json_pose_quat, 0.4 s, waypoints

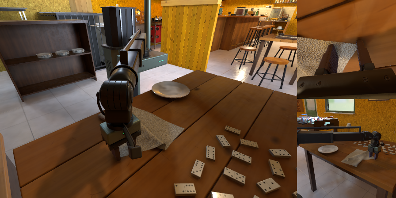R 643 -594 13, 0 0 -100, -11 -99 0, 40. Camera 906 -750 359, -62 61 -50, 70 71 1
{"arm": {"position": [0.643, -0.594, 0.013], "rotation": [0.001, -0.998, 0.056, -0.002], "gripper": 0.040}}

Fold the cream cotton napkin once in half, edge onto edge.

{"arm": {"position": [0.645, -0.584, 0.012], "rotation": [0.000, -0.998, 0.056, -0.003], "gripper": 0.029}}
